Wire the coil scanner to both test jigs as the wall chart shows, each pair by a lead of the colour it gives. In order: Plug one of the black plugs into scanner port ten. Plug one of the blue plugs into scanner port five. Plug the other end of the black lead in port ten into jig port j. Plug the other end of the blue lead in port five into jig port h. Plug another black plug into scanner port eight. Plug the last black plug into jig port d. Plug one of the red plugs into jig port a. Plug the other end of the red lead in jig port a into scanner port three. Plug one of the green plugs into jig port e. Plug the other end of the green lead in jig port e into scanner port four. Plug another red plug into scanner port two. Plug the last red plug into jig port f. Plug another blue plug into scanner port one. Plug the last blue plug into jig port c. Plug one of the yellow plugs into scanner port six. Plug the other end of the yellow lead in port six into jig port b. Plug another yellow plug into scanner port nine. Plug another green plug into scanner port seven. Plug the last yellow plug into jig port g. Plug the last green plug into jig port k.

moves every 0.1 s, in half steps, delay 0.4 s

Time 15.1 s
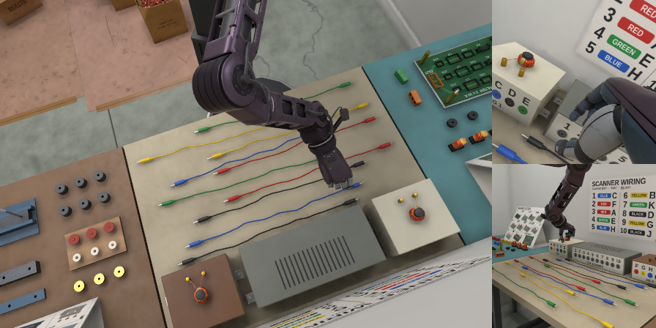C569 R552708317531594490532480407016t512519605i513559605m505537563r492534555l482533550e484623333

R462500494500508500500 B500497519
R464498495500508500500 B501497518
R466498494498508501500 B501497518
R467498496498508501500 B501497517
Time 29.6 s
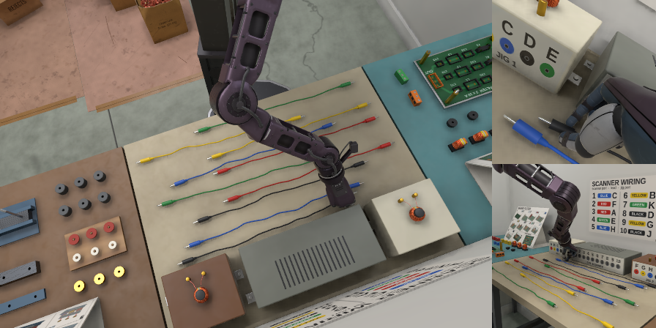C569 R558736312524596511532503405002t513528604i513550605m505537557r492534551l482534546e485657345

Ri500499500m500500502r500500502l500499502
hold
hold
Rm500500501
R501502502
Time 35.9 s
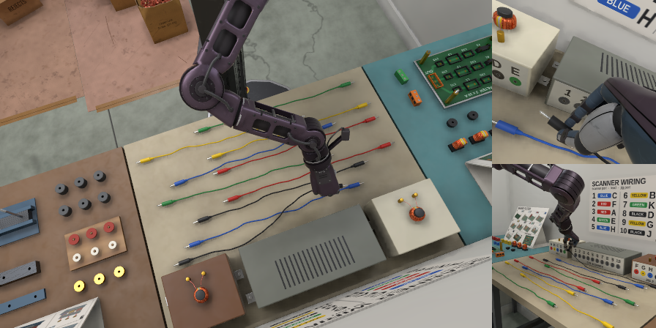C569 R546719315529595513513510401000t516530604i514548606m506538552r492536547l482535542e469650350

R478476504511532495500
R478476504511534495500
R475476503511534495500
R471480500511534495500
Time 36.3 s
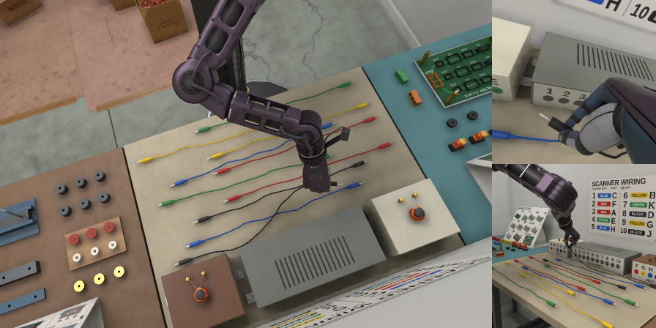C569 R542713316536593513492517402000t514530604i513548606m506538552r492536547l482535542e465656358

R466484498511532495500e484490508
R458488495511532495500
R450490493511532495500
R441494488511532495500
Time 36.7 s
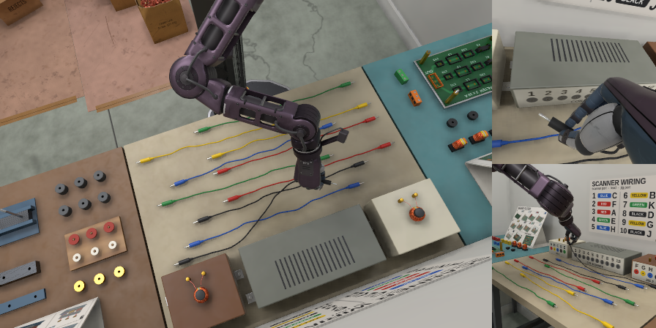C569 R536709316542590511471525407000t514530604i513548606m506538552r492536547l482535542e463659363

R437498483512530497500
R434500482510528498500e478488519
R434502482509528496500
R432504481509528496500
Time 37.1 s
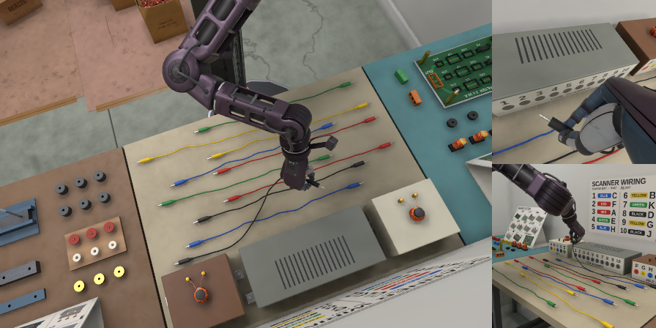C569 R528707314547588508453533418000t514530604i513548606m506538552r492536547l482535542e460657366

R434504482509528496500
R436506482509528496500
R436508482509528496500
R439516478508526498500
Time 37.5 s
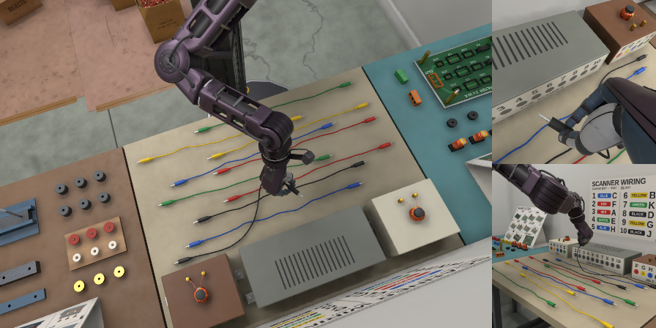C569 R515707310551586505440540431000t514530604i513548606m506538552r492536547l482535542e455656370

R441522477506522499500
R450532473505518497500t500515495
R456540472505516497500t500517494i503482493
R465548472504512498500t500518493i503481492
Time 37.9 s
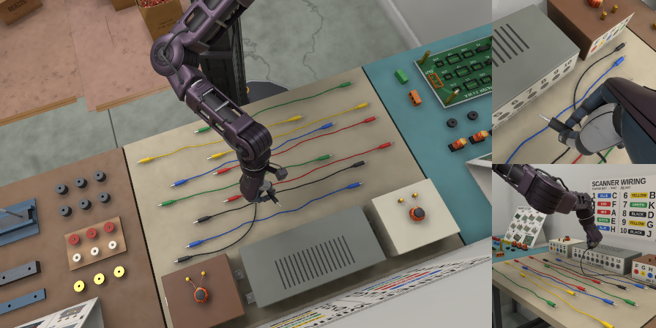C569 R501708306554584500430546446000t514530604i513548606m506538552r492536547l482535542e453656374

R470552474503510501500t501521491i503478490
R475550476500506500500t503516493i500482491
R478546477500506500500t505515493i501483490m500500501l500500501
R508488507500500500500t507513494i502485491r500500501
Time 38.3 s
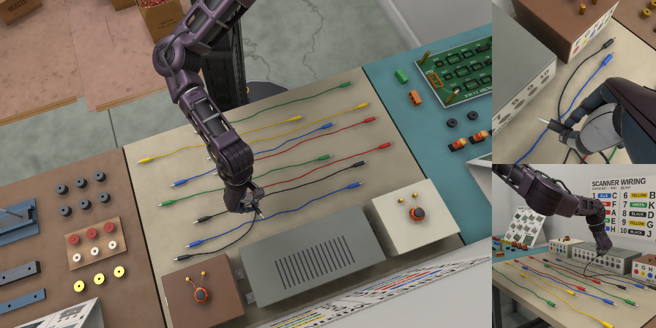C569 R491715300556583498425550457000t512531604i517547606m506538552r492536547l482535542e454657374

Rt507512494
R515472517t507513494i502490494
Rt507513493i502489493
Rt507513493r500501499
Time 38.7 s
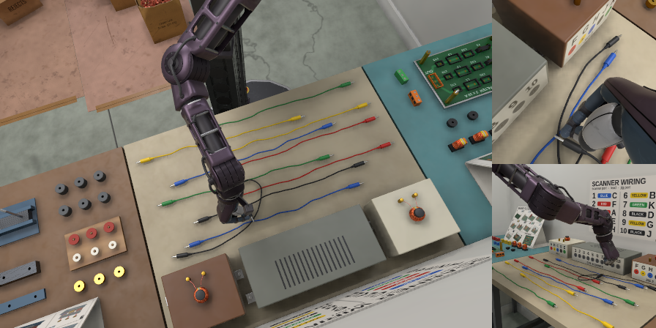C569 R486725295556583496423551461000t508543600i516532600m506538553r492536547l482535543e458660371

Rt507515492i503487491
Rt507515491i503486490l500500499
hold
Rt507514492i502489492
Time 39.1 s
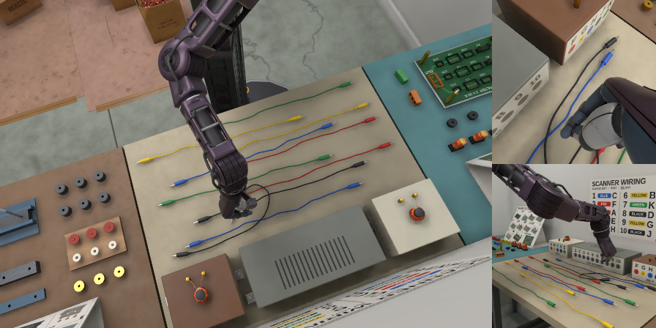C569 R489720298556583497423550460000t508544599i516531600m506538553r492536548l481535543e456659372

Rt505504499i499503501
Rt503482508i496527510m500500502r500499501l501499501
Rt499462509i498548510m500498504r500498503
Rt500452506i498551505m500499505r500499505l500499503
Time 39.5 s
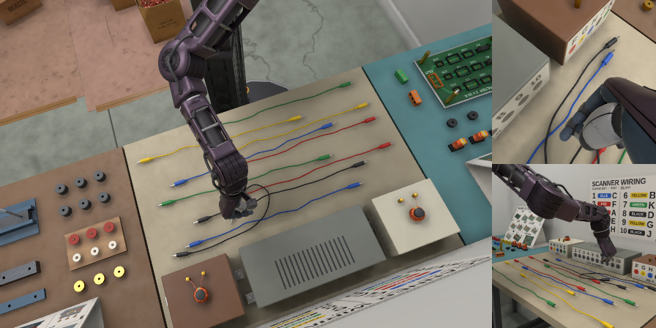C569 R489720298556583497423550460000t509547598i517527598m506538553r492537547l481535543e456659372

Rt501458500i497538498m500500505r500498507l501498504
Rt504473496i498520495m500500505l500499505
Rt503486497m500500504r500499504
Rl500500503
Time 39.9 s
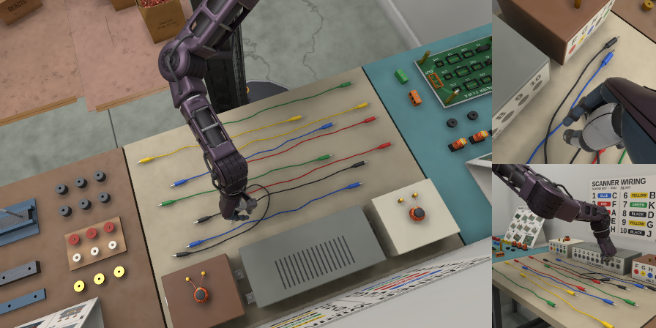C569 R489720298556583497423550460010t509525606i516560608m506537556r492535549l482534543e456659372

hold
hold
hold
hold
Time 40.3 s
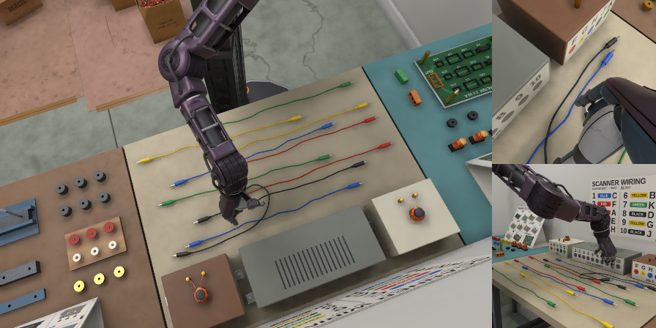C569 R489720298556583497423550460057t512491603i513585605m506537561r492534555l482533548e456659372

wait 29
Rt500502501i499501500
R501500502499502503500t501509500i499493497
R500500504500506504500t501514495i500488491
R498502505502510508500t500512494i500488489
R497504508502514513500i500490488
R494504507502520514500t498500493i500490493
R494504510501524517500i501490497
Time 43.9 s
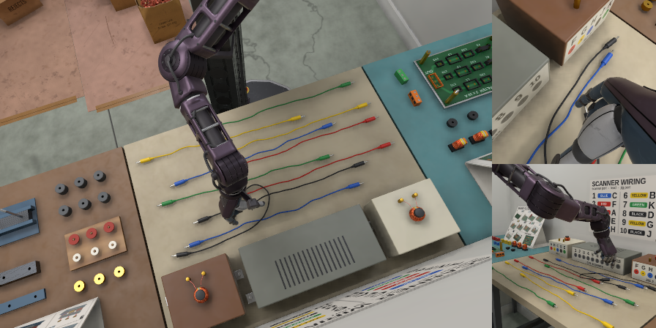C569 R488720298555583496423549460053t513493604i512581605m506537562r492534555l482533550e456659372

R492504511502526519500i501492500e506494484
R492506511502526519500t500501488e501482475
R492506511502526519500t501508492i501496500e503476468
R494508510502526519500t501510495e505474464
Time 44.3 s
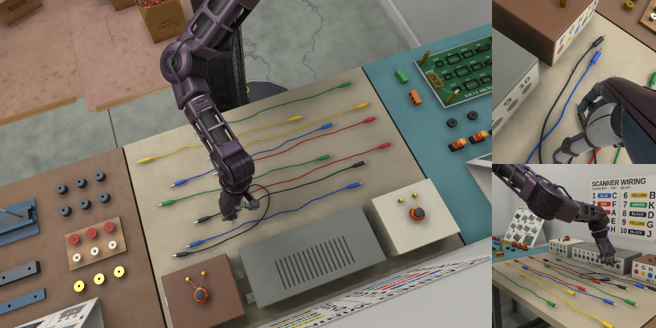C569 R487721298548587492415544469030t513509605i513566591m505537562r492534555l482533550e457660372

R494506510503526521500t501510498i500498500e507462455
R494508510505526520500t500504500e509452445
R494506510504526518500e516448440
R494506510504526518500t500501500e523450441
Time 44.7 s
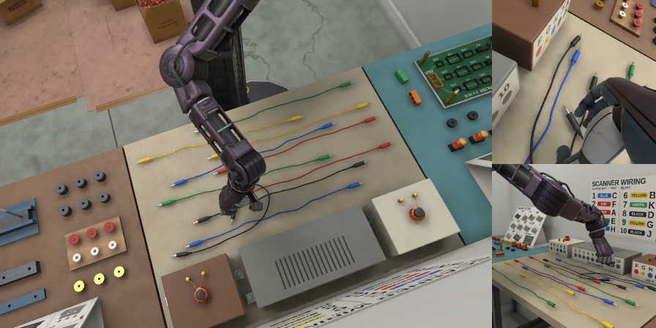C569 R485723300535593485407533486023t513512592i514559592m505537562r492534555l482533550e458658368

R492504511502526519500t500502500e530454442
R494506510502526519500t500502499i500496499r500500499e538462444
R494506510503526521500t500503500i500499500r499500500e544470448
R494508510504526518500r499500500e548478453
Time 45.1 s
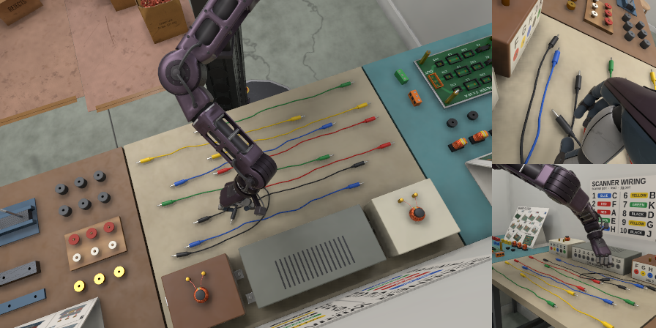C569 R482725302520596483402521503017t514518591i514558592m505537562r492534556l482533550e459650359

R493512508504524518500i500502500r500500501e546490463
R494516507502520514500e543504473
R498520505
R501522502502504504500e525512488
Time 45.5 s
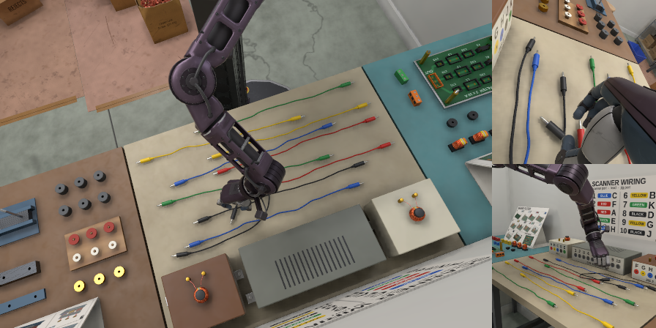C569 R480726303504598482402508520013t514521591i514556592m506537562r491534555l482533550e466642349

R501520502
R503514501
hold
hold
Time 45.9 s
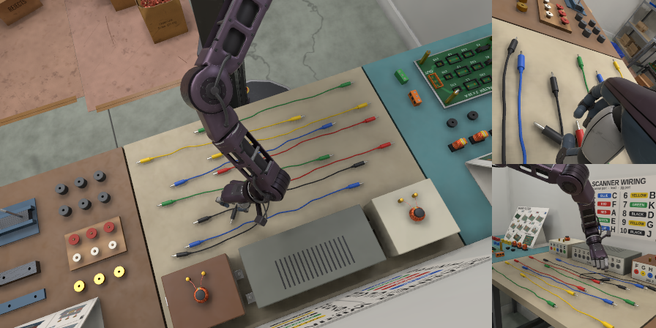C569 R479730304495598483405500531012t514522591i514557591m506537562r492534556l482533550e473641343

hold
R501502502
R501506502t501503499i501497499r500500499
R502508499t501501499i500499500
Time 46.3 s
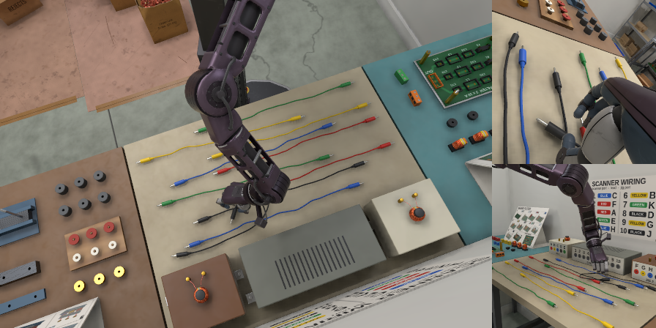C569 R479732304495599484405500531012t514522591i514557591m506537562r492534556l482533550e475643342

R501510497498502501500t501504498i501496499m500500499
R501514497t501507497i501493497m500500497r500500498l500500498
R501518497t500501500i500499500m499500500r500501500l501500500
R501518497t500498501i499502501m500500501r500500501l500500501
R500514496l500500501
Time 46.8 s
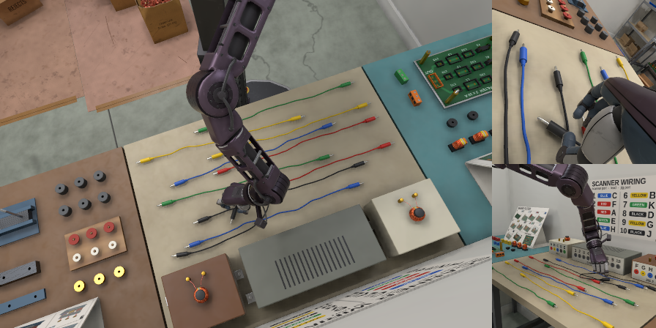C569 R478734304494599484405500531010t514524590i515556591m506537562r492534555l482533550e476644343

R501512497m500500501
R500510500
R500506500
R502504499
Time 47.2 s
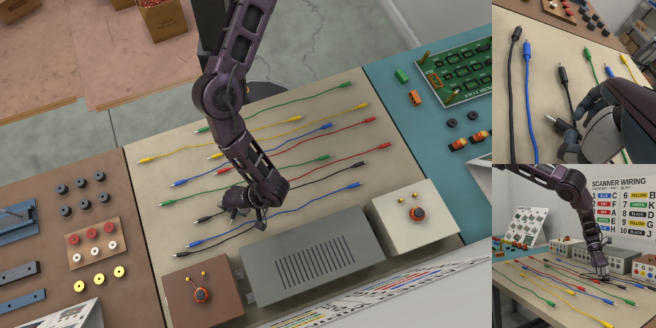C569 R478737303494598483405500532007t515525590i515554591m505537562r492534555l482533550e478647343

hold
hold
R502498504
hold
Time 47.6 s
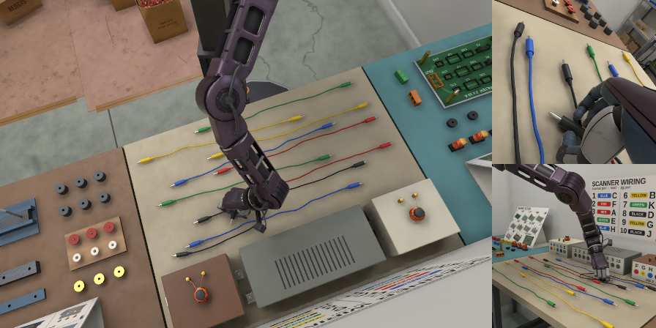C569 R478739302494598483405500532009t515524590i515555591m505537562r492534556l482533550e479650344

hold
R501500502
R501502502
hold
R503502501
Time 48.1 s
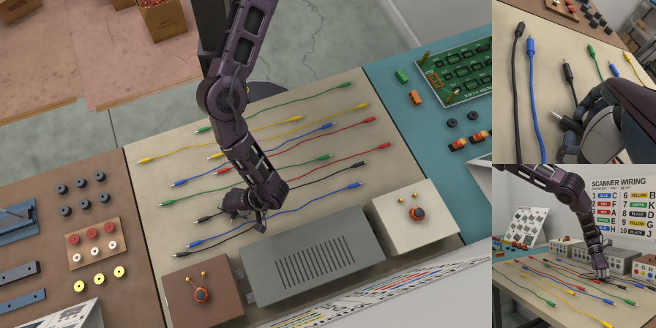C569 R478739302494598483405500532009t515524590i515555591m505537562r492534556l482533550e480650344

hold
R501502502
hold
R502500504
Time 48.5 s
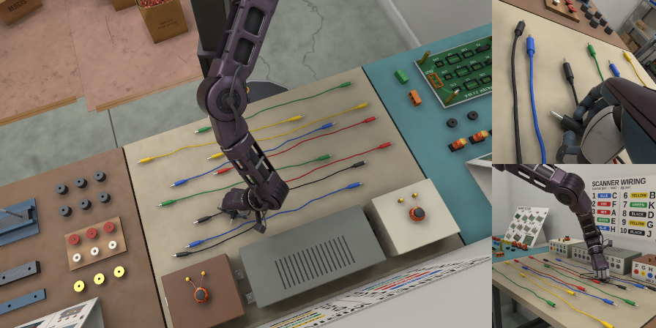C569 R478740302494598483405500532009t515524590i515555591m505537562r492534556l482533550e480650344

hold
hold
R501500502
hold
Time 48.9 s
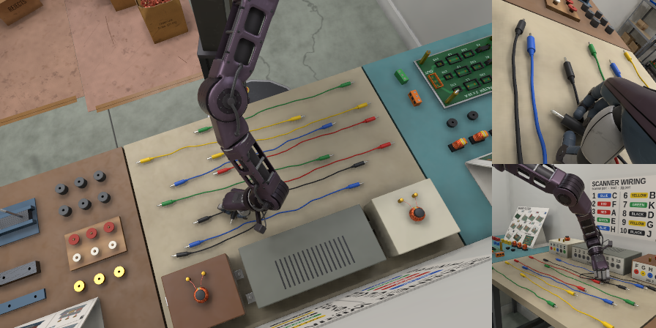C569 R478741302494598483405500532009t515524590i515555591m505537562r492534556l482533550e480651344

hold
hold
hold
Rt500505501i501496501
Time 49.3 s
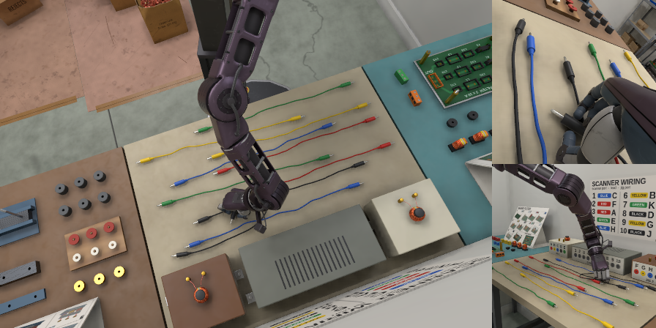C569 R478741302494598483405500532009t515524590i515555591m505537562r492534556l482533550e480651344

hold
Rt500504500i501495500
Ri500494500
Ri500494500
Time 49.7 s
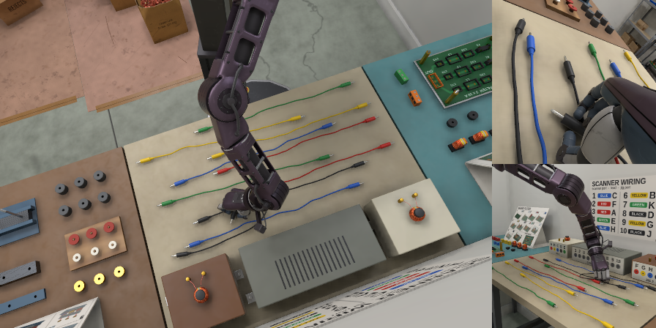C569 R478741302494598483405500532009t515524590i515555591m505537562r492534556l482533550e480651344

Rt500497500i500499500
Rt500502499i501496498m500500499r500500499l500500499
Rt500505498i501494497m500500497r500500497l501500498
hold
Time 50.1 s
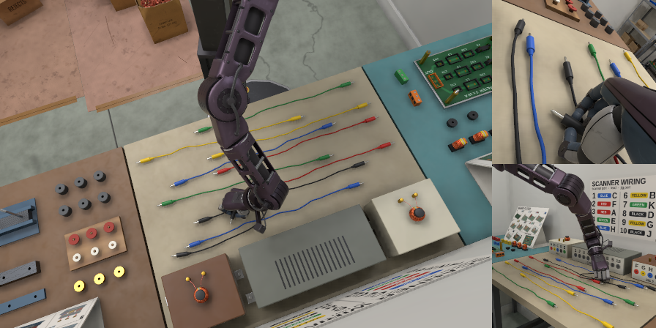C569 R478741302494598483405500532003t515528591i515551592m505537562r492534556l482533550e480651344

Rm500500497l501500498
Rm500500497r500500498l500500498
Ri501494497r500500498
Rm500500497r500500498l500500498
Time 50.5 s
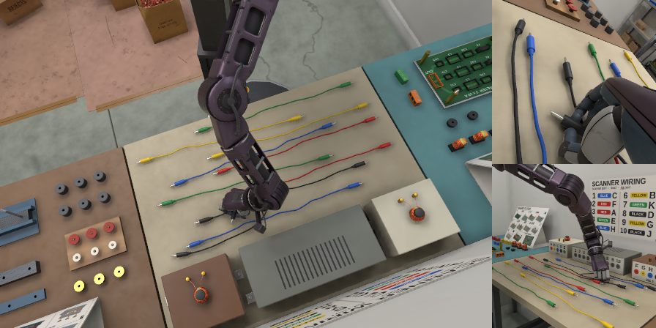C569 R478741302494598483405500532002t515528590i515549592m505537560r492534554l482533549e480651344

Rr500500498
hold
Rt501505498m500500498r500500498l500501498
R503496501
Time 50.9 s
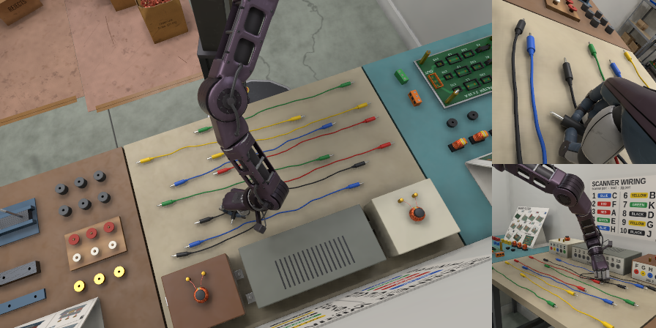C569 R478741302494598483405500532002t514528590i515549592m505537557r492533552l482533547e480651344

R503492501
R503486501t501504498i501495498m500501499r500501499l500501499e500482491
R502482504t500502499i500497499m500501500
R502478504m500500501r500502500l500500501e498472486
R501476502m500499503r499501501
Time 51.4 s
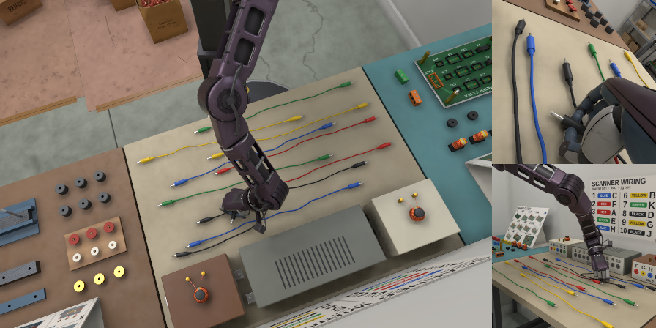C569 R478740302494598483405500532001t515528590i515548591m505537554r492533549l482534544e480651344

R501476502r499500502l500499502
R501476502
R504480503
hold
